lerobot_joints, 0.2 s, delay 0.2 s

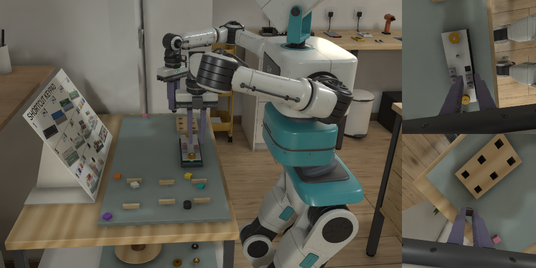R joints 101 69 -100 105 -86 90 -96, 434 -369 57, 0 0 -100, 76 65 0, 15. L joints 108 10 -101 103 -74 79 -1, 369 -18 75, 0 0 -100, -100 0 0, 26. Torso joints 329. Base. Camera 460 1183 653, -8 -90 -42, -100 8 1
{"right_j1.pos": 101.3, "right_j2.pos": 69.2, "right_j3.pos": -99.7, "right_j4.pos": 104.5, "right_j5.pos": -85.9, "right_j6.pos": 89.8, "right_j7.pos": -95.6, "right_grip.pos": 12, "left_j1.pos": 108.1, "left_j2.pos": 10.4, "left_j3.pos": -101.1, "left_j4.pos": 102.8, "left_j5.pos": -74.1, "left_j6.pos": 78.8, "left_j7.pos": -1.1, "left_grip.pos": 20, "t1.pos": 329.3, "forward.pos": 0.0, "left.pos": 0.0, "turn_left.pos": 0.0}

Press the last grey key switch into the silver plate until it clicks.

{"right_j1.pos": 102.5, "right_j2.pos": 63.5, "right_j3.pos": -97.6, "right_j4.pos": 111.2, "right_j5.pos": -83.6, "right_j6.pos": 91.4, "right_j7.pos": -75.0, "right_grip.pos": 7, "left_j1.pos": 110.7, "left_j2.pos": 23.0, "left_j3.pos": -101.0, "left_j4.pos": 112.0, "left_j5.pos": -73.3, "left_j6.pos": 80.6, "left_j7.pos": -11.4, "left_grip.pos": 20, "t1.pos": 329.0, "forward.pos": 0.0, "left.pos": 0.0, "turn_left.pos": 0.0}
